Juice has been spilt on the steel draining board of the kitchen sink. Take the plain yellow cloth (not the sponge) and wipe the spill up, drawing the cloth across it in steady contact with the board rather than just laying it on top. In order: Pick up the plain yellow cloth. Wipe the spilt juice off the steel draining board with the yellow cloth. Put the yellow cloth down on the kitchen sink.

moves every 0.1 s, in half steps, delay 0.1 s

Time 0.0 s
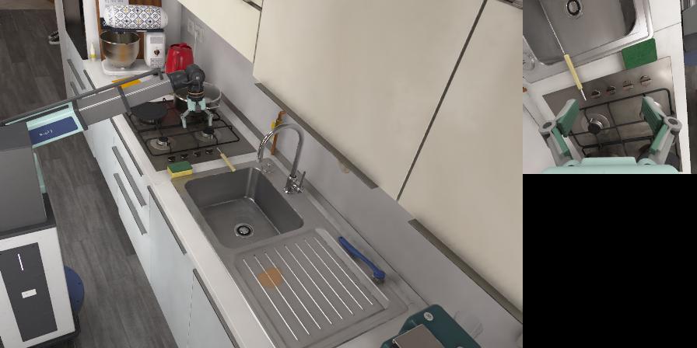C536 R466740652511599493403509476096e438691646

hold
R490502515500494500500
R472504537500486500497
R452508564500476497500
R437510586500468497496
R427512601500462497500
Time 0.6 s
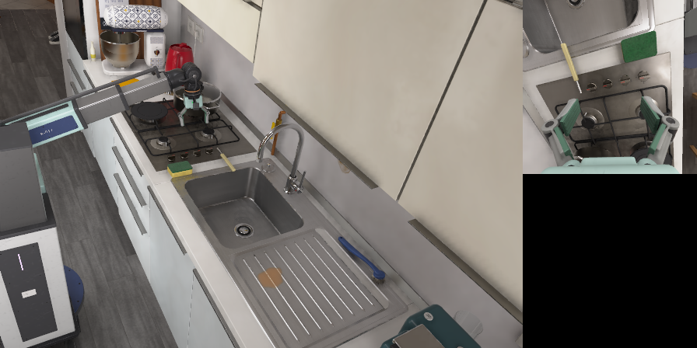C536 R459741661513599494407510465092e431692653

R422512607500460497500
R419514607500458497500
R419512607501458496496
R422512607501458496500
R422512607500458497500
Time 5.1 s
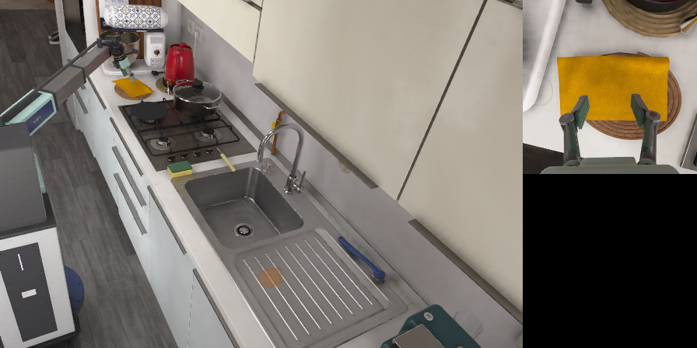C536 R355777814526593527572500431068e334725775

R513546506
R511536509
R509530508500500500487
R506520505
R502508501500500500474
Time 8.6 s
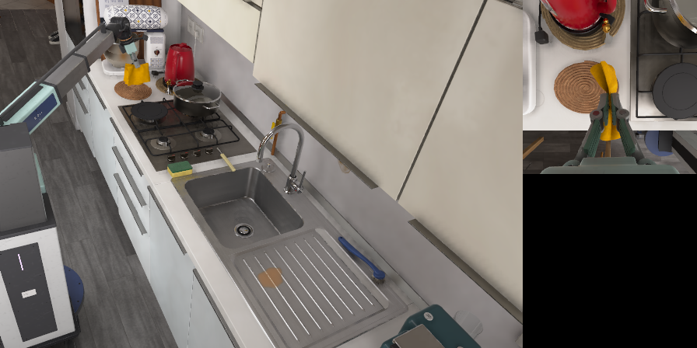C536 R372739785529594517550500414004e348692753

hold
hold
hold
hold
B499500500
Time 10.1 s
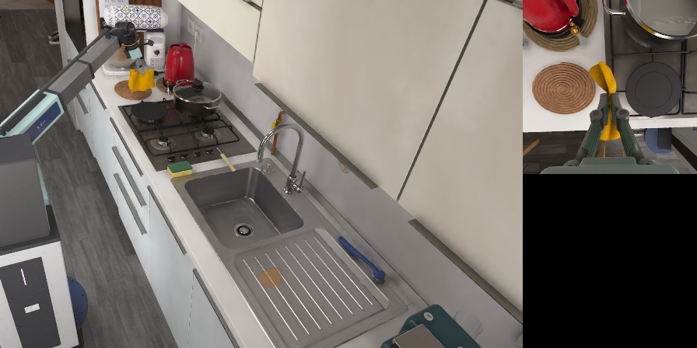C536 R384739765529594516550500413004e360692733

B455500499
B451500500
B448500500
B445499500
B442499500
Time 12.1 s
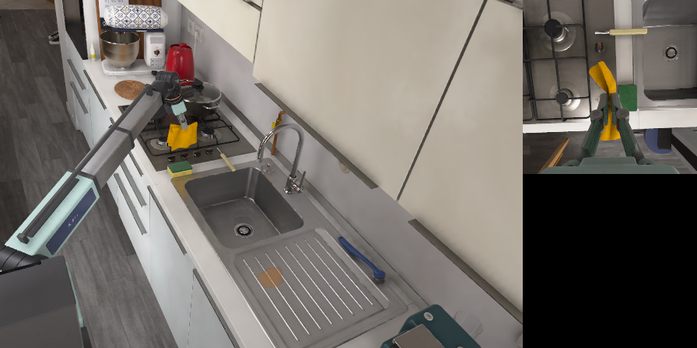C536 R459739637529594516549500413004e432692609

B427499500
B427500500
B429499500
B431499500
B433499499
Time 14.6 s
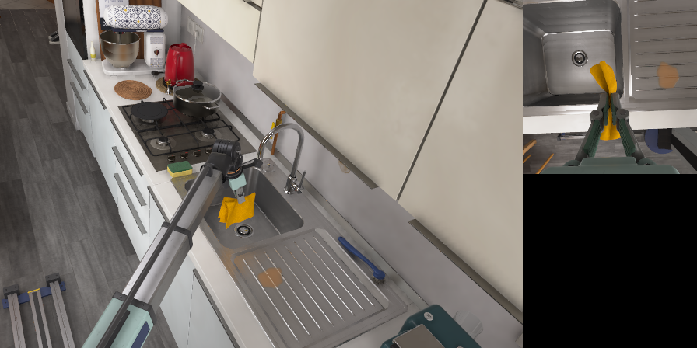C536 R516739539529594516549500413004e492692507

hold
hold
hold
hold
hold
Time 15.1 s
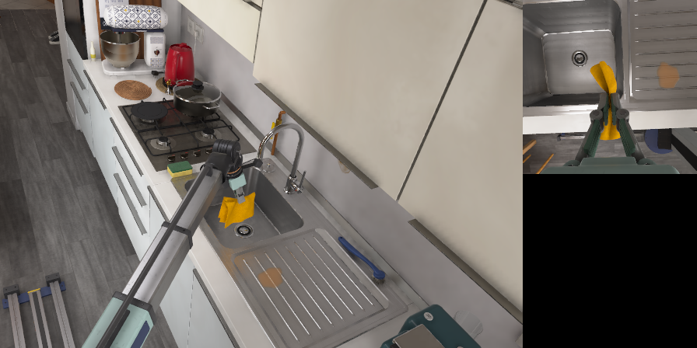C536 R516739539529594516549500413004e492692507

R515522491
R531546481
R550574471
R561588464500498500500
R561596457
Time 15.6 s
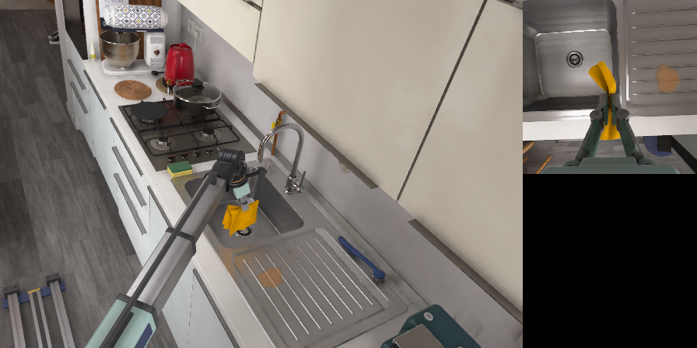C536 R523749535529594516549500413004e498701503

R561592452
R552586447
R546578442
R540574439
R537574437
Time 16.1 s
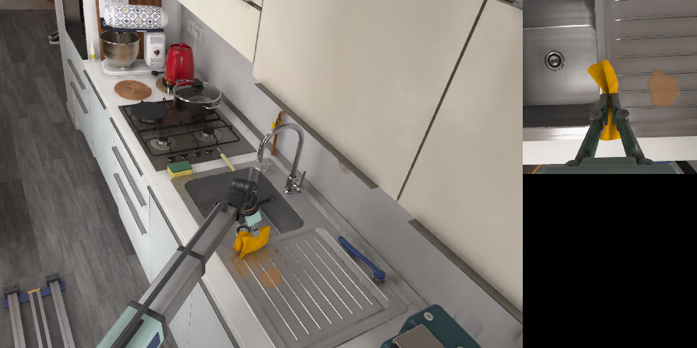C536 R535768523529594516550500413004e507718491

R537574437
R537572437
R534562440
R533548444
R531530447
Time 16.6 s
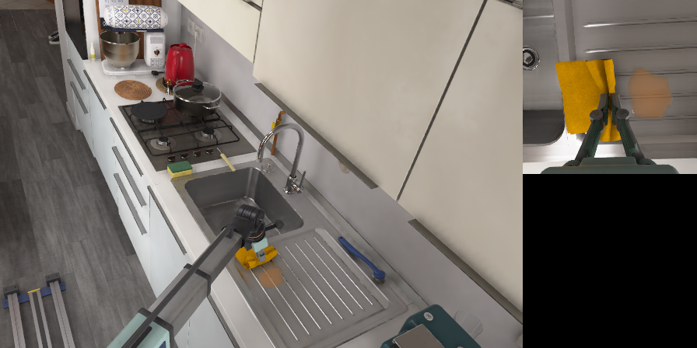C536 R543783509529594517550500413004e513731479

R528514450
R528506450
R528504453
R528502453
R528502453
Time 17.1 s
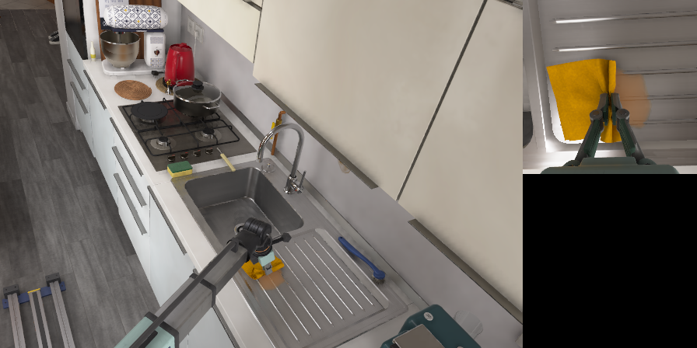C536 R548784499529594517550500413004e518732469

R527502452
R530502452
R528502453
R528502453
R530502452
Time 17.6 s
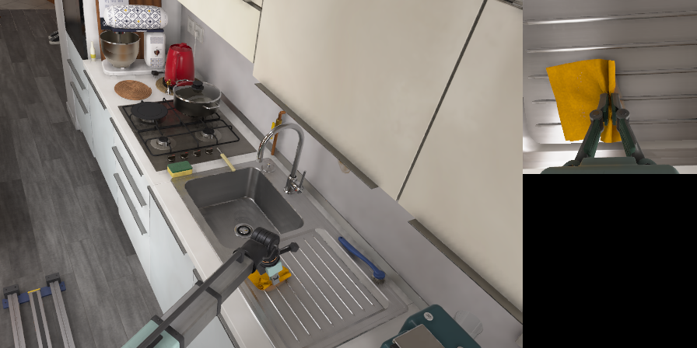C536 R554784489529594517550500413004e523732459

R530502452
R530502452
R528502453
R528502453
R528502453
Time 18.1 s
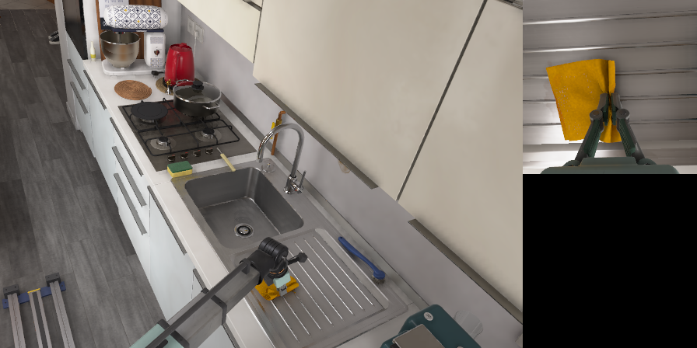C536 R560784479529594517550500413004e528732450

R528502453
R530502452
R530502452
R530502452
R528502453
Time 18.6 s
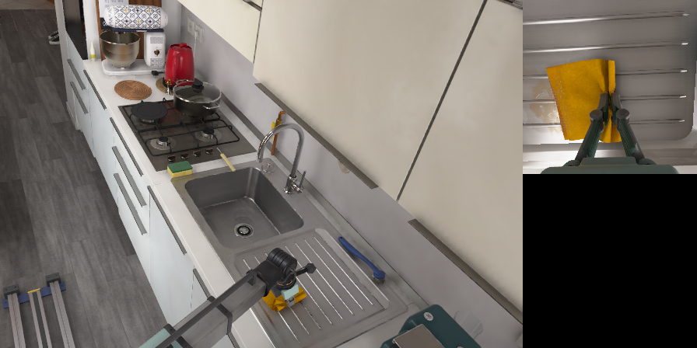C536 R566784468529594517550500413004e532732441

R524502458
R517502470
hold
hold
hold
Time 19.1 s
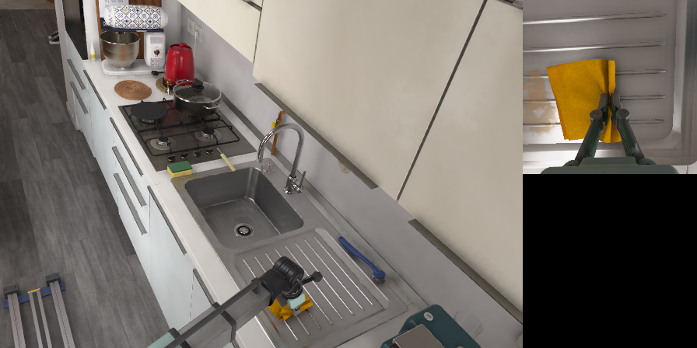C536 R569784462529594517550500413004e535732435

R503472497
R504440495
R504402495
R503388497
R493414515
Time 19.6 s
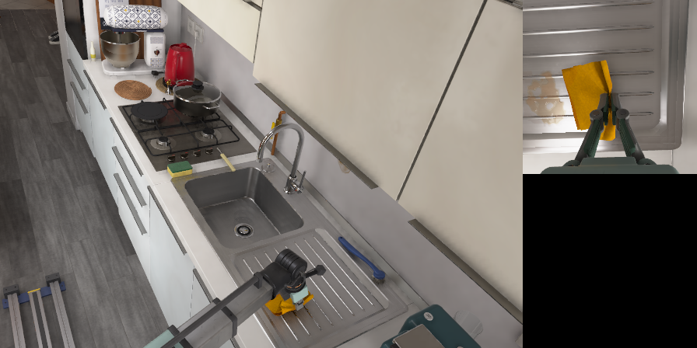C536 R569770462529594517550500413004e535721435

R480458533
R469512553
R466550560
R465574562
R465580562
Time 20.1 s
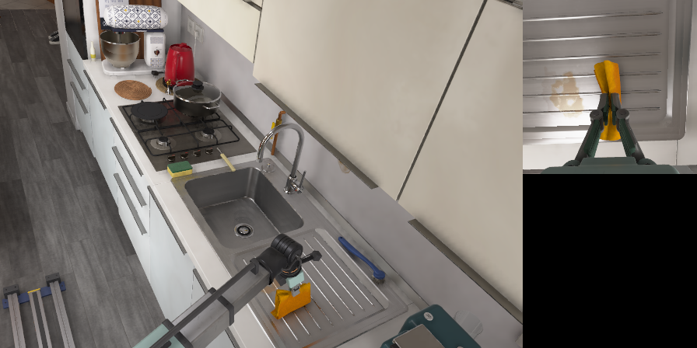C536 R563774473529594516550500413004e531722444

R463576560
R464566559
R467544556
R469524553
R470508548
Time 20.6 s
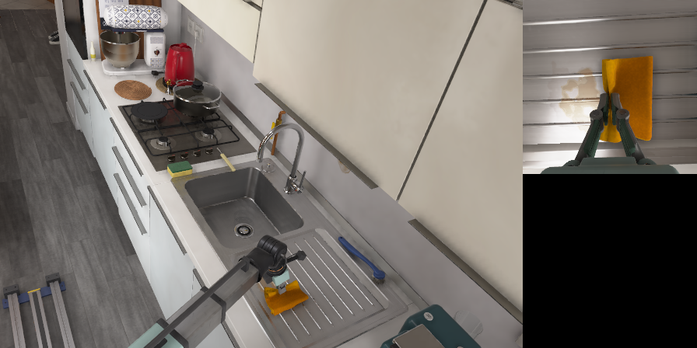C536 R556784485529594516549500413004e525732455

R470504548
R472504550
R471504551
R471504551
R471504551
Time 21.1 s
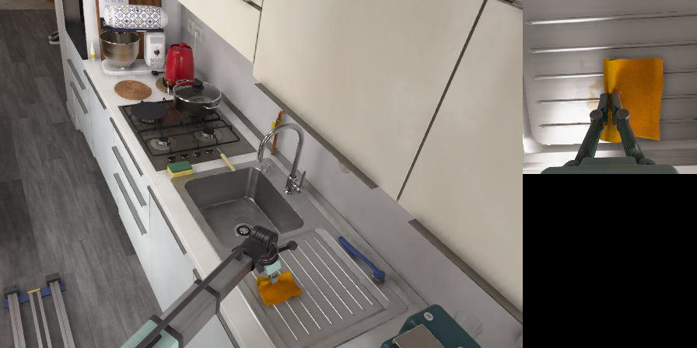C536 R551784495529594516549500413004e520732465

R471504551
R471504551
R470504548
R469504550
R472504550
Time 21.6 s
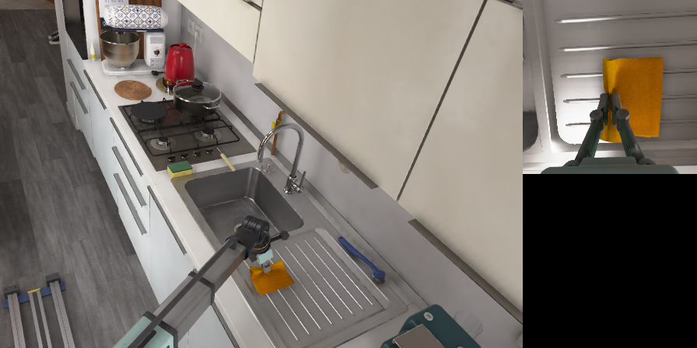C536 R544784506529594516550500413004e515732475

R471504551
R471504551
R470504548
R476504542
R486504527
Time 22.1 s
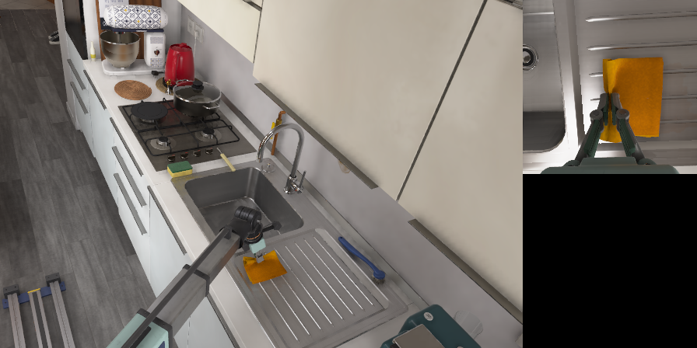C536 R538784517529594516550499413004e510732485

R504504495
R522504464
R534504440
R541504428
R543504426
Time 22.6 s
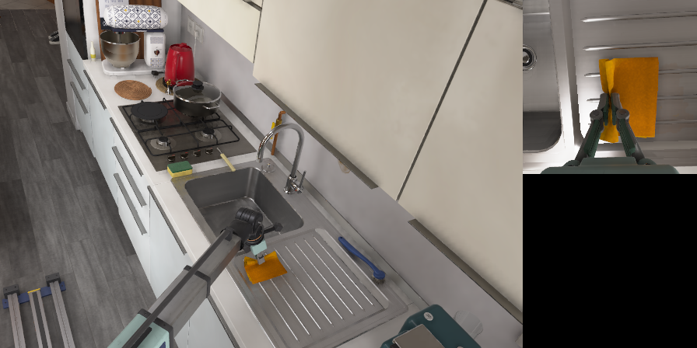C536 R542784510529594517550500413004e513732478

R543504426
R544504428
R543504426
R543504426
R543504426
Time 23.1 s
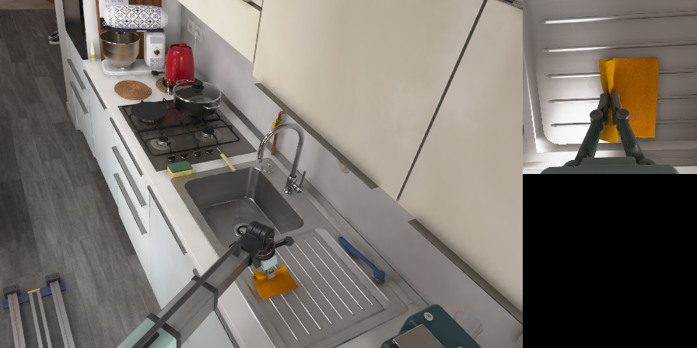C536 R551784494529594517550500413004e520732464

R544504428
R544504428
R544504428
R543504426
R539504431
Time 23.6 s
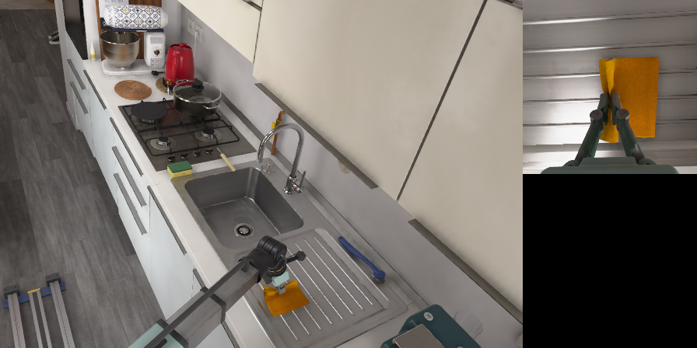C536 R560784479529594517550500413004e527732450

R535504438
R524504458
hold
hold
R504504495
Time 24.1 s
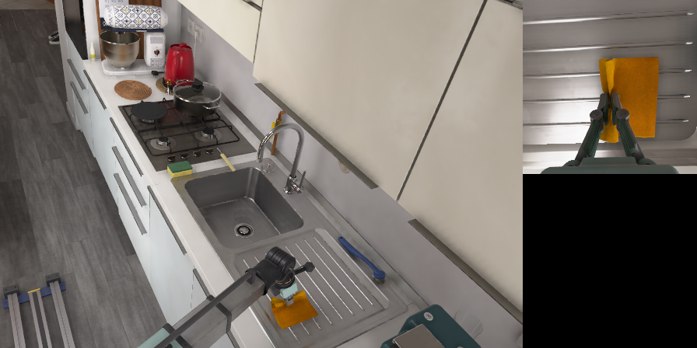C536 R564784472529594517550500413004e531732443

hold
hold
hold
hold
R501498498500500500522
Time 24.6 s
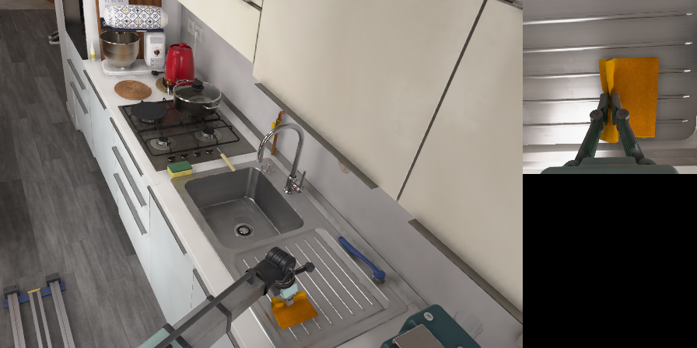C536 R564784471529594517550500413004e531732443

R500494500500500500540
R499490502500500500540
R497486500500500500536
R494472498
R488454493500500500513
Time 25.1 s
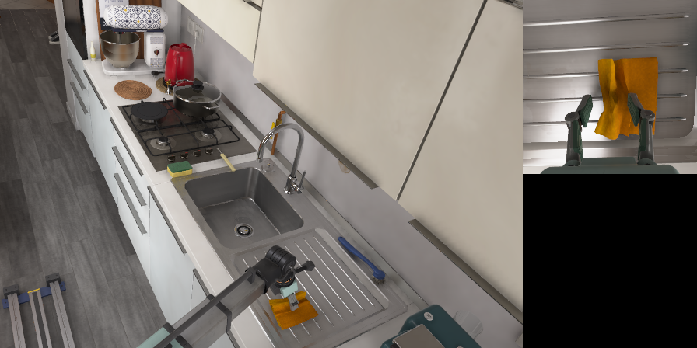C536 R563781471529594517550500413063e530730443

R480430486
R473414483500500500508
R468400482
R465396479500500500503
R468408482
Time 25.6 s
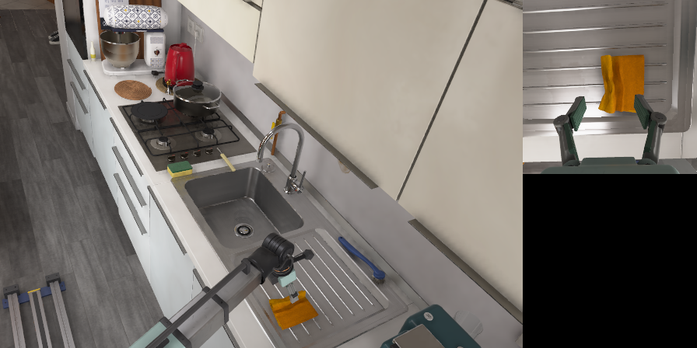C536 R557761468529594517550500413080e525715440

R476428485
R485458493
hold
hold
R500500500
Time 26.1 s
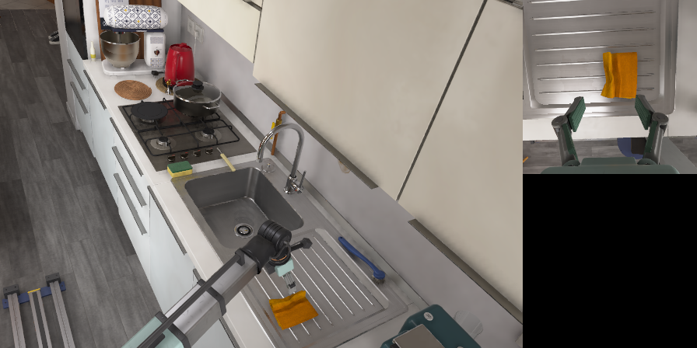C536 R554754466529594517550500413080e522706438

hold
hold
hold
hold
hold
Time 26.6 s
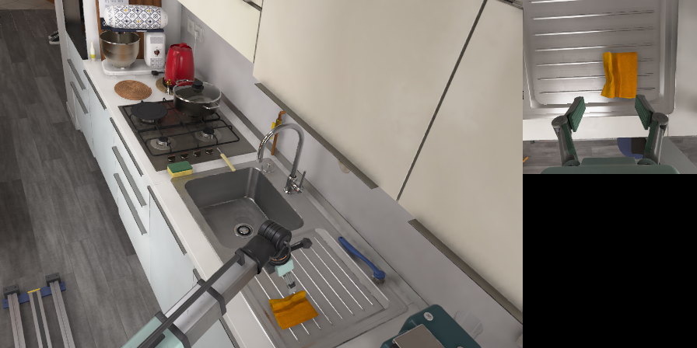C536 R554754466529594517550500413080e522706438

hold
hold
hold
hold
hold
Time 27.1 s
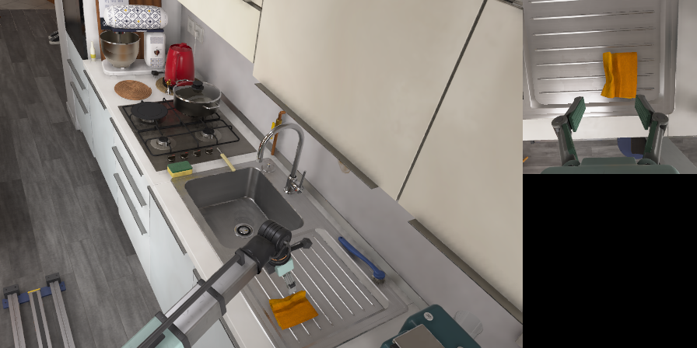C536 R554754466529594517550500413080e522706438

hold
hold
hold
hold
hold
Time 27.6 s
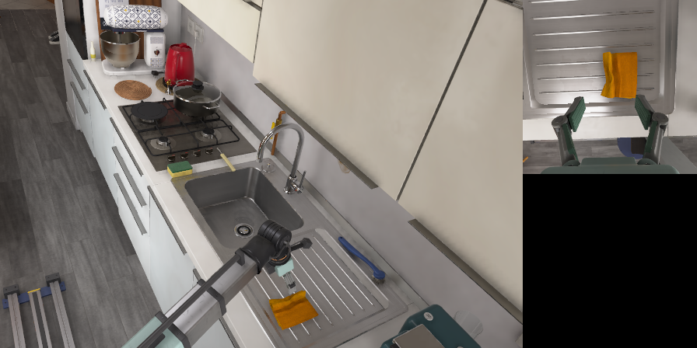C536 R554754466529594517550500413080e522706438

done
